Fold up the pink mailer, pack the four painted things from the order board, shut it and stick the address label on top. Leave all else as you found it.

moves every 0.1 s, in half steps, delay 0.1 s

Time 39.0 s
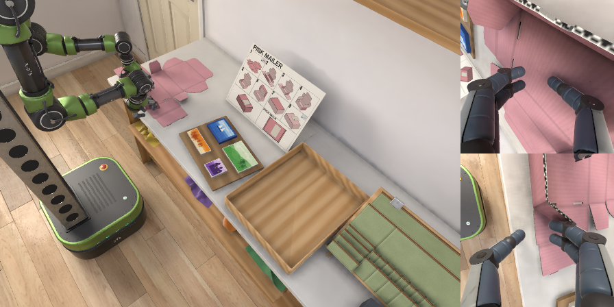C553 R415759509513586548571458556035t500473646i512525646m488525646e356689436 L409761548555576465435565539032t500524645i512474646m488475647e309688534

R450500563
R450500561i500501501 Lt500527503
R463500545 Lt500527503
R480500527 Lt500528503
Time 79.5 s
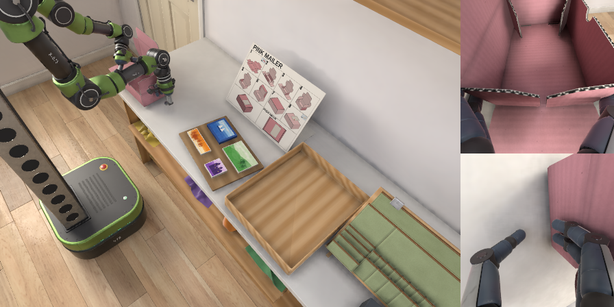C553 R431757527475592529441462571043t500474646i512534648m488535648e377688458 L391763570559551437422516439126t500597631i512408634m488419642e327676565

R517488470509498507500i500513498m500513499 L522502477
R512482478514498512500i500505499m500505500 L521502479
R506474485521498520500i500499500m500499501 L520502477
R504466490527498522500i500494501m500495501 L518502478t500488508i500506504m500506503
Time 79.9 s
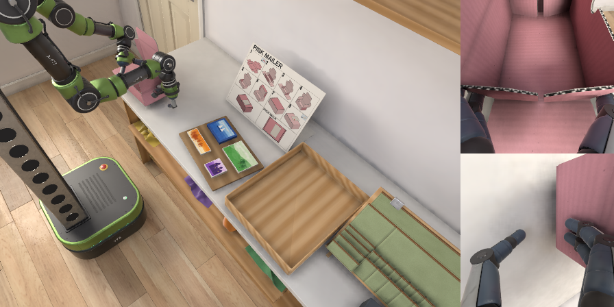C553 R436755521471589534443455569058t500474646i512549647m488548647e377688455 L394764567558552438422515439126t500593634i512408634m488420643e329676563

R501460496530498525500i500491501m500492501 L513500482
R498456502530498527500i500489501m500491501 Lt500490506i500507504
R495460503529500525500i500488500m500491500
R495464505527500522500i500488499m500491499
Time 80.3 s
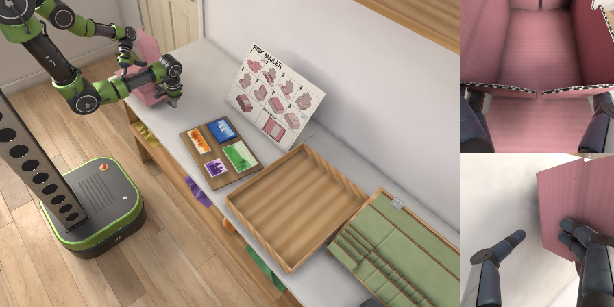C553 R436749521459578547450438560048t500474646i512539648m488538648e379688454 L396764564559553438422514439126t500591636i512409635m488420643e329677562

R495474503522500518500i500490499m500492499 Lt500493504m500508503
R495482503516500513500m500493499
R496490501509500507500m500495499
hold
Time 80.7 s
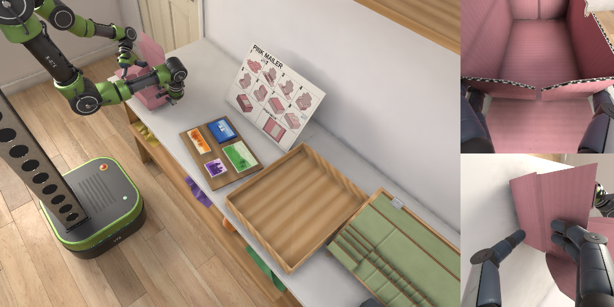C553 R435744522451566557457425551036t500474646i512527647m488527647e380688453 L397764564559553439423514438126t500589637i512412637m488421643e329677561

R498498500502500502500m500499500
Rm500501500
hold
Li500501501m500507503
